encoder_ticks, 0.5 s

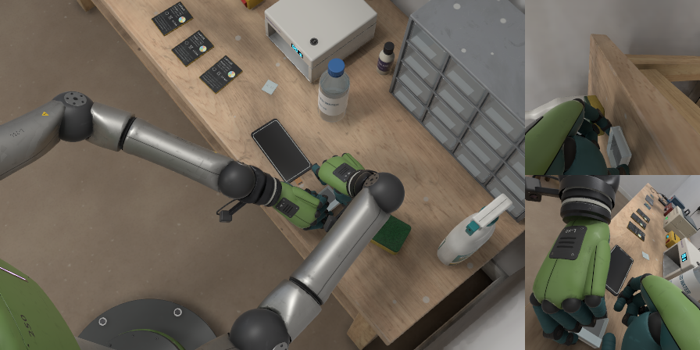R joints 58 3 -29 34 63 -82 -82, 662 -63 848, 1 0 -100, -3 100 0, 18, tips 17 24 106, 17 70 108, 6 43 74, -10 40 66, -21 39 60. L joints 54 17 -84 75 33 -24 -29, 632 -63 814, 71 -1 -70, 1 100 0, 24, tips 15 -20 124, 16 -74 125, 6 -45 63, -10 -42 56, -22 -42 51. Camera 342 -357 2104, 17 31 -94, 79 -61 -6
2711,2082,1716,2432,2761,1120,1112,18,17,24,106,17,70,108,6,43,74,-10,40,66,-21,39,60,2667,2245,1098,2902,2418,1775,1720,24,15,-20,124,16,-74,125,6,-45,63,-10,-42,56,-22,-42,51

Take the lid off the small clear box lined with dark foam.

2677,2083,1716,2438,2757,1144,1097,18,16,23,106,17,70,108,6,43,75,-10,40,66,-21,39,60,2648,2256,1112,2933,2388,1757,1734,9,17,-41,119,18,-55,121,6,-45,63,-11,-43,56,-22,-42,51
